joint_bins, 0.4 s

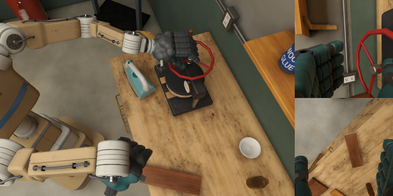R joints 100 0 22 21 -114 -62, 661 28 442, 0 0 -100, 0 100 0, 156, tips 0 -96 181, 43 93 184, 14 93 184, -14 93 184, -43 93 184. L joints 20 58 103 11 -63 51, 674 588 398, 83 46 -31, -25 -18 -95, 87, tips 0 101 178, 43 -11 183, 14 -11 183, -14 -11 183, -43 -11 183. Torso joints 680. Camera 762 -3 1211, -18 36 -92, 89 45 0

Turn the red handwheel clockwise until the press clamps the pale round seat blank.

126 128 131 128 126 129 255 128 128 128 128 128 128 128 128 128 128 128 128 128 128 128 107 174 103 164 172 140 191 128 136 120 128 128 128 128 128 128 128 128 128 128 128 128 128
